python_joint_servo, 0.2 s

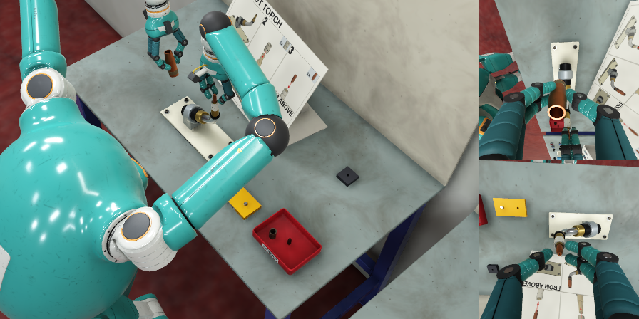R joints 129 29 -70 82 105 -99 -17, 452 80 1019, 0 0 -100, -17 98 0, 18, tips 0 -19 145, 12 17 146, -12 16 146. L joints 132 96 -88 118 -57 83 50, 414 243 1027, 0 -26 -97, 100 0 0, 13, tips 0 16 145, 12 -12 146, -12 -16 146. Torso joints 401. Base. Camera -132 -826 2233, 35 47 -81, 82 -57 2
right.servo_j([2.244, 0.504, -1.221, 1.434, 1.830, -1.723, -0.290])
right.gripper.move(0.018)
right.move_thumb(0.000, -0.019, 0.145)
right.move_index(0.012, 0.017, 0.146)
right.move_middle(-0.012, 0.016, 0.146)
left.servo_j([2.308, 1.681, -1.543, 2.066, -0.993, 1.441, 0.866])
left.gripper.move(0.013)
left.move_thumb(0.000, 0.016, 0.145)
left.move_index(0.012, -0.012, 0.146)
left.move_middle(-0.012, -0.016, 0.146)
torso.move(0.401)
base.move(0.000, 0.000, 0.000)

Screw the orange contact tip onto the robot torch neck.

right.servo_j([2.239, 0.494, -1.196, 1.429, 1.814, -1.745, -0.622])
right.move_middle(-0.012, 0.017, 0.147)
left.servo_j([2.317, 1.683, -1.538, 2.065, -0.989, 1.449, 0.869])
left.gripper.move(0.000)
left.move_thumb(0.000, -0.013, 0.129)
left.move_index(0.012, 0.009, 0.136)
left.move_middle(-0.012, 0.015, 0.129)
torso.move(0.399)
